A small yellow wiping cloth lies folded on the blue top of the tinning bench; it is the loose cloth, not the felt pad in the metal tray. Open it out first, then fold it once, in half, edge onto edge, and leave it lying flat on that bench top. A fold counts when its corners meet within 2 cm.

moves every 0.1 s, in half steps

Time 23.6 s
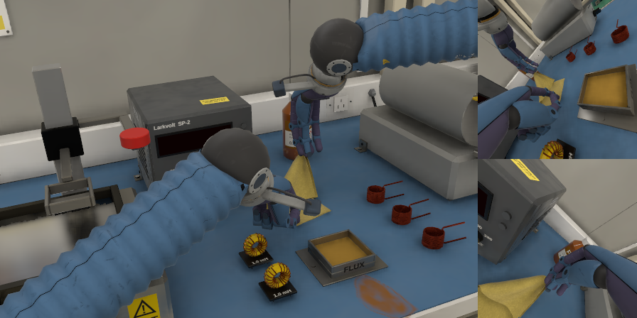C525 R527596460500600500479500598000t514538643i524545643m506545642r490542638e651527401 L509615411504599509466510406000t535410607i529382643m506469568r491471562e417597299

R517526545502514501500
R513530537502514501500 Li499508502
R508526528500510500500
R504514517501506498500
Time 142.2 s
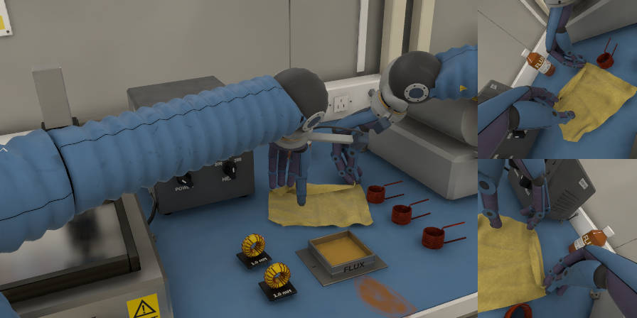C525 R550611459500600501429499571000t512535643i524541642m506545643r489542638e680539395 L516606431491600500497500400046t537450643i523389642m506389642r489407638e428551324

Lt492496500
Lt491503500
Lt491506501
Lt491505500
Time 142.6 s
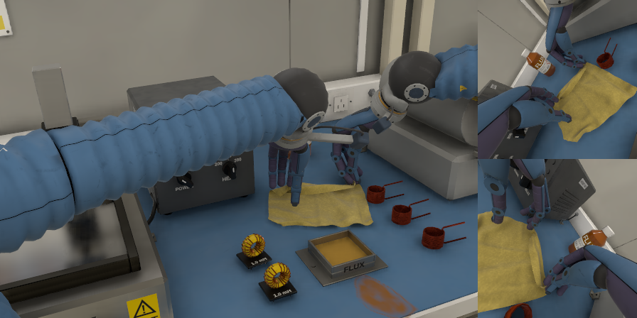C525 R550611459500600501429499571000t512535643i524541642m506545643r489542638e680539395 L516606431491600500497500400047t526451644i523389642m506389642r489407638e428551324

Lt491504500
Lt493504499
hold
L497500497501498498500
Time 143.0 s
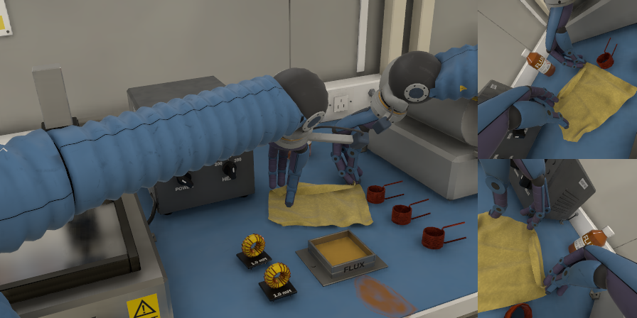C525 R550611459500600501429499571000t512535643i524541642m506545643r489542638e680539395 L516606431491600500497500400052t517456643i523389642m506389642r489407638e428551324

L498512496499492492500
L500526497497488487500
L500524497498490490500e502522501
L500516497e503512503
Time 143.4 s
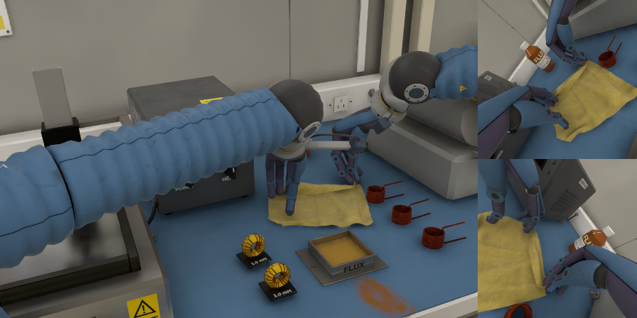C525 R550611459500600501429499571000t512535643i524541642m506545643r489542638e680539395 L516610431497600498503498400052t516456643i523389642m506389642r489407638e427555324

L500510497e503510503
L500510497
hold
hold
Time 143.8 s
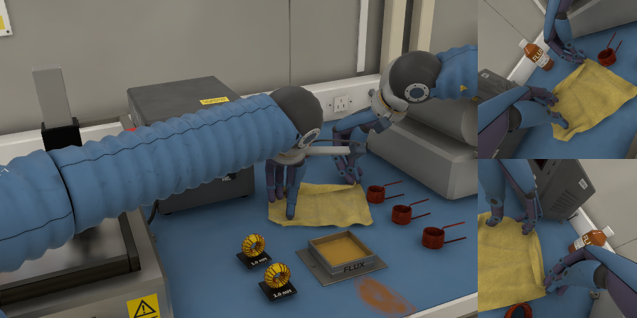C525 R550611459500600501429499571000t512535643i524541642m506545643r489542638e680539395 L516612431497600498504499400052t516456643i523389642m506389642r489407638e427556324

hold
Li501489496m499489498
hold
Li501489496m500490498
Li500495498m500494499
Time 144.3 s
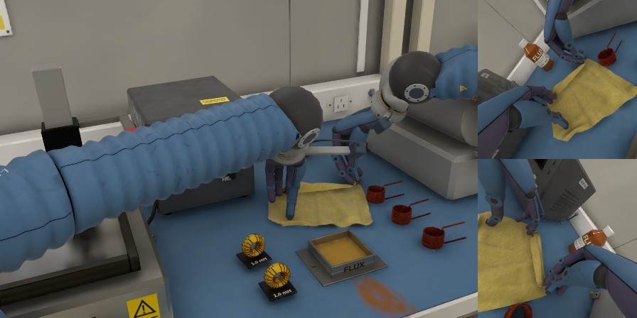C525 R550611459500600501429499571000t512535643i524541642m506545643r489542638e680539396 L516612431497600498504498400063t516456643i524378638m505378640r489407638e427556324

Li500497499
Lm500496500
Li500499500m500497500
Lt501499499m500497500
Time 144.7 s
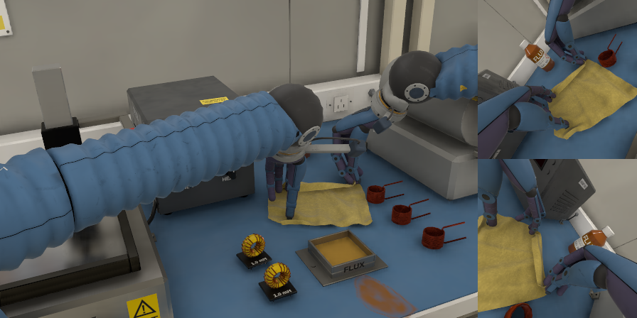C525 R550611459500600501429499571000t512535643i524541642m506545643r489542638e680539396 L517612431497600498504499400066t516454645i524375637m505372639r489407638e427555324

Lt502497500m500497500
Lm500497500
Lt503497501m500497500
Lm500497500
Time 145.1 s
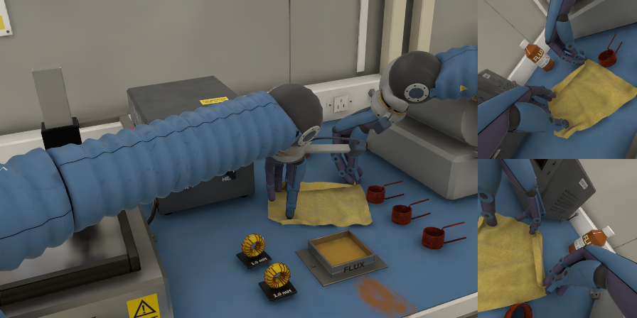C525 R550611459500600501429499571000t512535643i524541642m506545643r489542638e680539396 L516612431497600498504498400067t516454645i524374637m505369639r489407638e427555324

Lm500497500
Lm500497500
Lm500497500
Lm500496500
Lm500496499
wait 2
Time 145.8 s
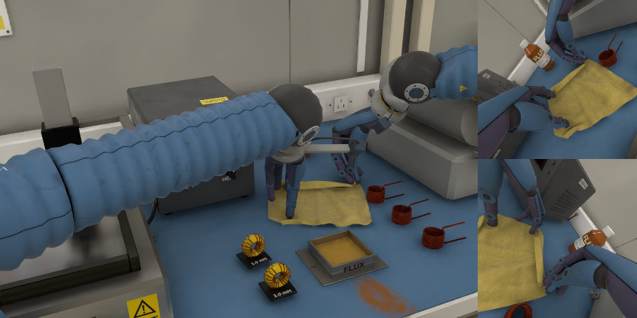C525 R550611459500600501429499571000t512535643i524541642m506545643r489542638e680539396 L516612431497600498504498400071t517453645i524374637m505361638r489407638e427555324

Lt501499499
L500508497497500500500
L500506500495500503500
L500504500492500506500t501498500
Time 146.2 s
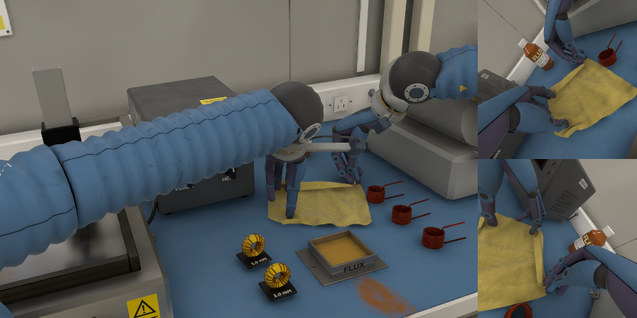C525 R550611459500600501429499571000t512535643i524541642m506545643r489542638e680539396 L516612431496600496504496400071t517454645i524374637m505360638r489407638e428555324

hold
hold
Lt500499500
Lt507514503
Lt507519503
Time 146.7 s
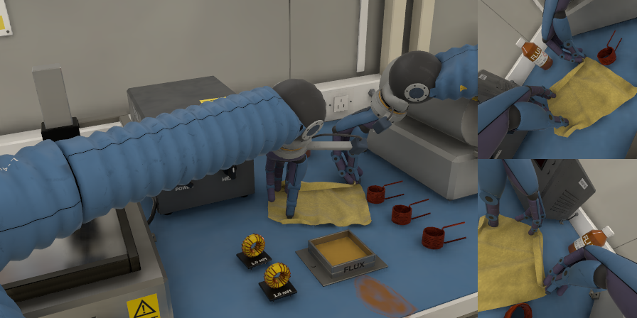C525 R550611459500600501429499571000t512535643i524541642m506545643r489542638e680539396 L516612431495600494504494400069t517451645i524374637m505360638r489407638e429554325

Lt507518503
Lt508517501
Lt506518501
Lt502518501
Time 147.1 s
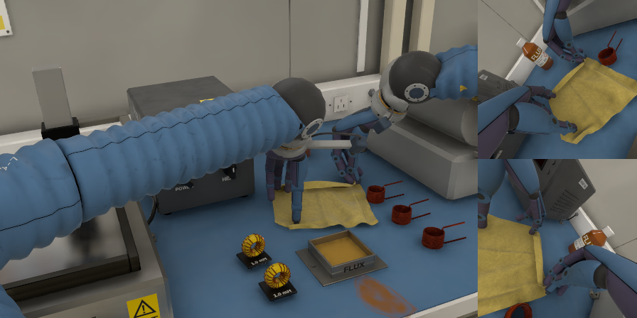C525 R550611459500600501429499571000t512535643i524541642m506545643r489542638e680539396 L516611431495600494504494400090t528472648i524374637m505360638r489407638e429554325

Lt494519500
Lt489515499
Lt488517498
Lt487520496
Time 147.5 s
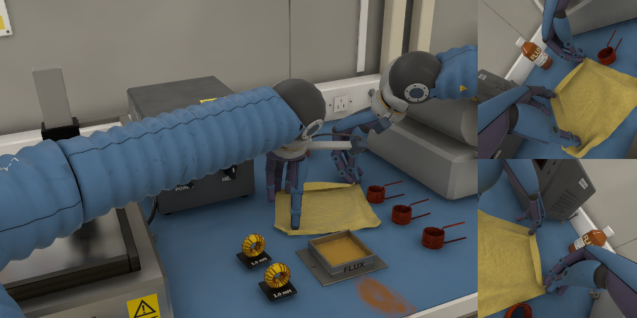C525 R550611459500600501429499571000t512535643i524541642m506545643r489542638e680539396 L516612431495600494504494400110t519492647i524374637m505361638r489407638e429554325

Lt489525494
L500498497t499512498
Lt504509498
Lt505508498
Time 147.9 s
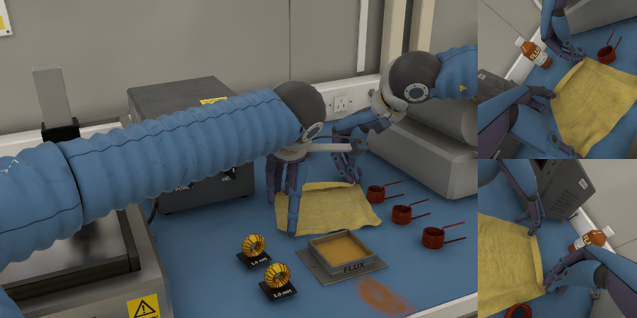C525 R550611459500600501429499571000t512535643i524541642m506545643r489542638e680539395 L516612431494600494504494400116t513513644i524374637m505360638r489407638e429554325

Lt502511497
L500486497t501510497
L499472494t500506498
L499466486503500500500t500504499
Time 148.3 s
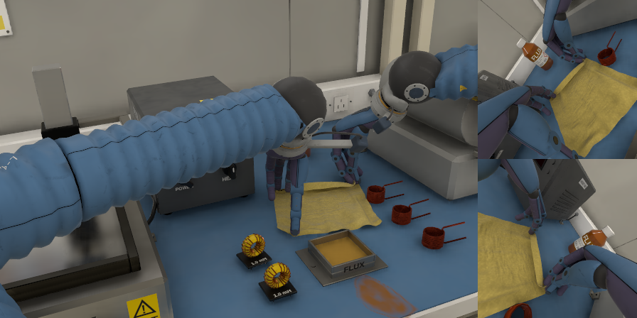C525 R550611459500600501429499571000t512535643i524541642m506545643r489542638e680539395 L516611431494600494504494400116t515524640i524374637m505360638r489407638e429553325

L501468474507500501500
L500474472507500501500
L501476474506500499500e489492488
L501484483
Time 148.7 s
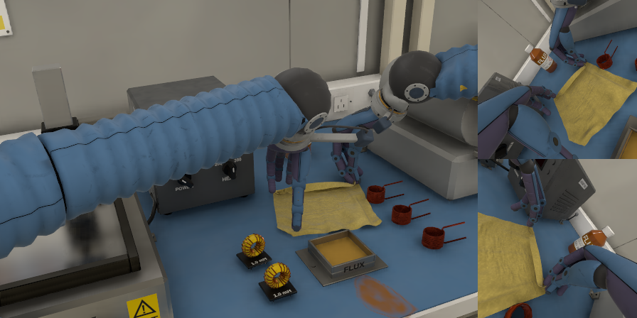C525 R550611459500600501429499571000t512535643i524541642m506545643r489542638e680539395 L517605426494600499504499400116t515527639i524374637m505360638r489407638e425551322

L502492491503500500500t500499501
hold
Lt500501500
Lt500501500
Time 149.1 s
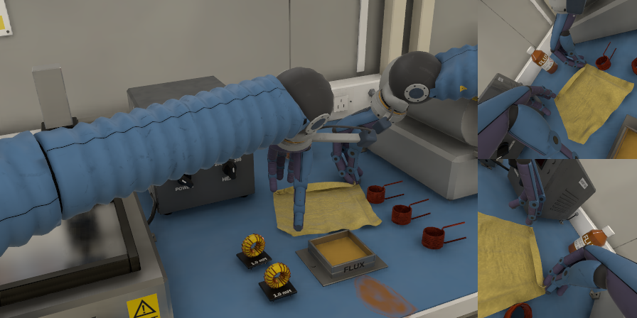C525 R550611459500600501429499571000t512535643i524541642m506545643r489542638e680538395 L517604425494600500504500400116t515526639i524374637m505360638r489407638e425550322

Lt499493502i501490495m501511504r500489499
Lt495496501m501511505r499489499
Lt494496500i501490494m501511504r498489499
Lt497493502i501490494m500510503r498489498
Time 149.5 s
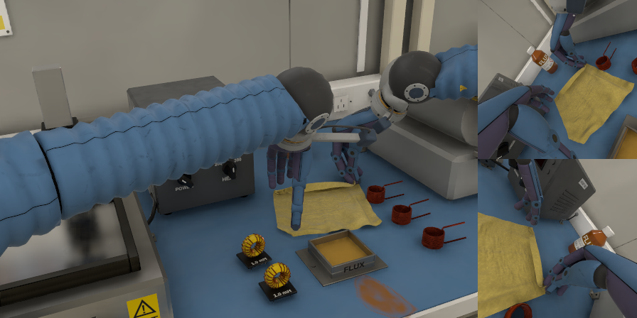C525 R550611459500600501429499571000t512535643i524541642m506545643r489542638e680538395 L517604425494600500504500400116t511522640i525364632m506371643r488396637e425550322

Lt499495501i501490493r498489498
Lt500495502i501490493m500506501r499489498
Lt500496501m500504500r499489497
Lt500496501m500504500r499489497
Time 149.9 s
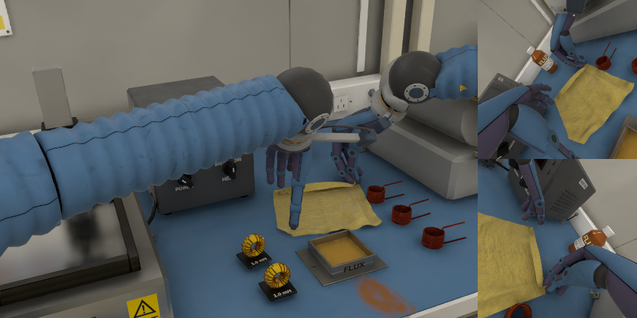C525 R550611459500600501429499571000t512535643i524541642m506545643r489542638e680538395 L517604425494600500504500400116t510516642i526352623m506380644r486382634e425550322

Lt501496501i500499499m500504500r499490496
Lt501495501m500504499r499492497
Lt501495502m500503499r500494498
Lt500495501m500503499
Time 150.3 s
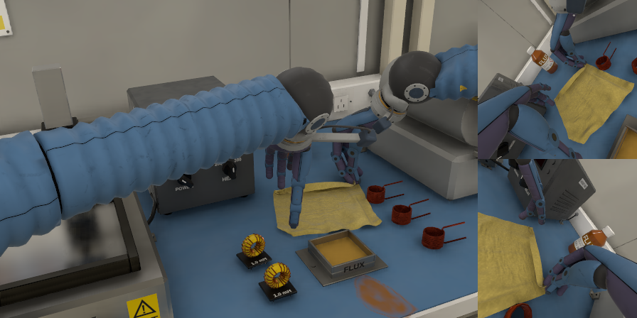C525 R550611459500600501429499571000t512535643i524541642m506545643r489542638e680538395 L517604425494600500504500400116t511510643i526351623m506386644r485370630e425550322

Lt500496501m500504499r500497500
L497498500t500497501m500504499r500497500
L497500503498500499500t501495501m500504499r500497499
L498502506r500496499
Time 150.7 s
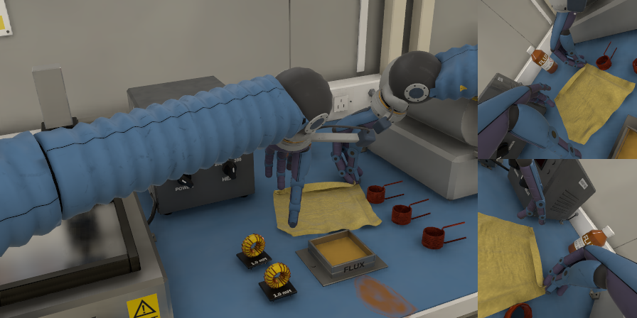C525 R550611459500600501429499571000t512535643i524541642m506545643r489542638e680538395 L517604426495600500504500400116t511505645i526351622m506391642r485366630e425551322

L496502507500500497500r500496499
L496502507t501496501
L496502507t501495501r499497499
L498502509500500497500r499496499
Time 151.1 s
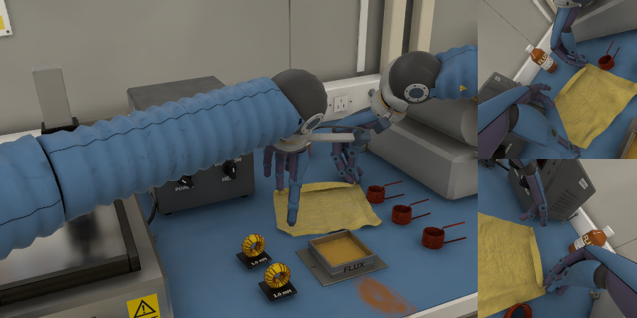C525 R550611459500600501429499571000t512535643i524541642m506545643r489542638e680538395 L516605428496600499504499400114t512500646i526351622m506392642r485362628e426552322

L498502509t500496501
L498502509500500497500t500496501r500496499
L498500509t500496501r500496498
L496500507500500497500r500496498
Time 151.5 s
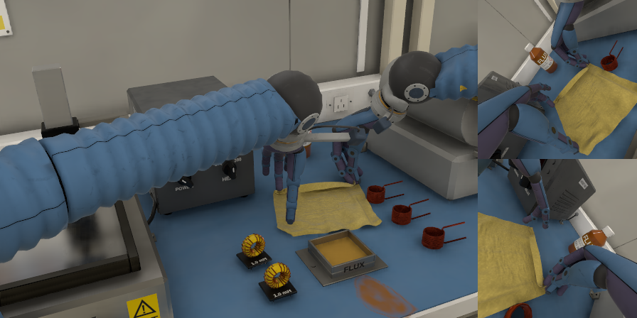C525 R550611459500600501429499571000t512535643i524541642m506545643r489542638e680538395 L516607430498600499504499400108t513494647i526351622m506392642r484356627e426553323

L496502507t501497500r500496497
L498502506501500498500t501497500r500496498
L499500502501500498500t501497500r500497498
Lt500496500r500497499
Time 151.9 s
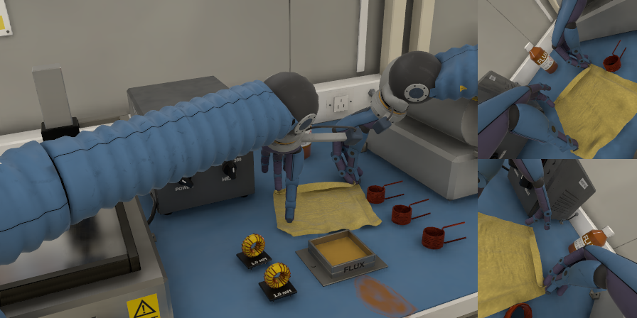C525 R550611459500600501429499571000t512535643i524541642m506545643r489542638e680538395 L516608432499600499504499400105t514491647i526351622m506392642r484351624e427554323

Lt500496500
Lt501495500
L500498497t501495500
L500502497t501495500
L500504497t501496500
